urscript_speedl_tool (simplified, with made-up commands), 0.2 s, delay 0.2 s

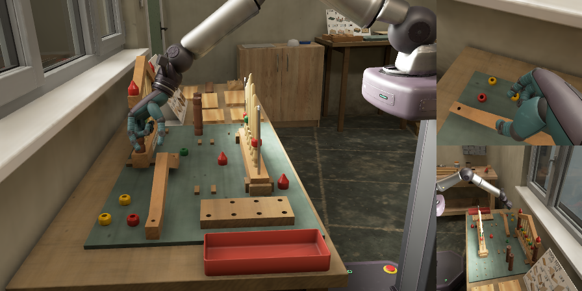R -185 326 901, 17 85 -49, -98 18 -2, 27, tips 15 17 124, 15 76 126, 6 43 74, -10 41 66, -21 39 60. Base. Camera 510, -1 35 94, 100 3 0

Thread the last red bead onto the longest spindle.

speedl(in_tool([0.012, 0.084, 0.207, 0.00, 0.00, 0.00]), a=5)
rq_move(182)
set_thumb([0.000, 0.000, 0.000])
set_index([0.000, 0.000, 0.000])
set_middle([0.000, 0.000, 0.000])
set_ring([0.000, 0.000, 0.000])
set_little([0.000, 0.000, 0.000])
set_base([0.000, 0.000, 0.00])
